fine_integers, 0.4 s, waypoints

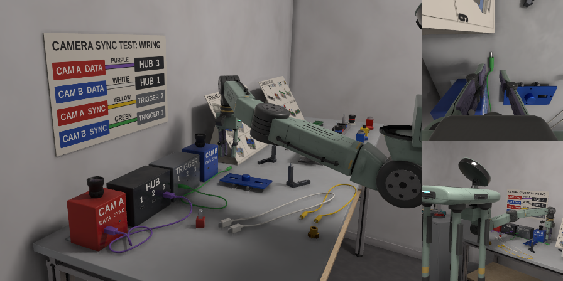R 808 -336 935, -1 1 -100, -100 4 1, 28. Base. Camera 252 922 1330, 43 -87 -25, -89 -45 0
80757,-33594,93504,-21732,22673,233,2790,0,0,0

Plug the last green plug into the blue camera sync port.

80943,-33476,88015,-23239,21081,37,2791,6,-2,0
